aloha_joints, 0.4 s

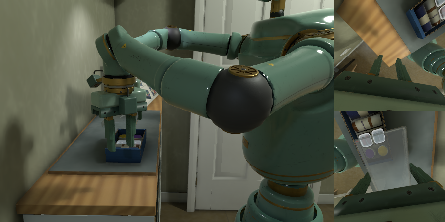R joints 110 14 -105 77 -108 95 -56, 561 -56 92, 0 0 -100, 100 -2 0, 102. L joints 88 47 -69 101 129 -129 46, 520 249 117, 0 0 -100, -79 -62 0, 37. Torso joints 253. Base. Camera 424 818 349, -1 -96 -26, -100 1 1
[1.534, 0.816, -1.200, 1.755, 2.251, -2.250, 0.800, 0.34, 1.916, 0.247, -1.827, 1.351, -1.889, 1.666, -0.980, 0.93, 0.253, 0.000, 0.000, 0.000]

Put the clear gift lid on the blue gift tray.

[1.534, 0.817, -1.200, 1.756, 2.251, -2.249, 0.799, 0.34, 1.902, 0.116, -1.808, 1.306, -1.891, 1.669, -0.892, 0.88, 0.253, 0.000, 0.000, -0.001]
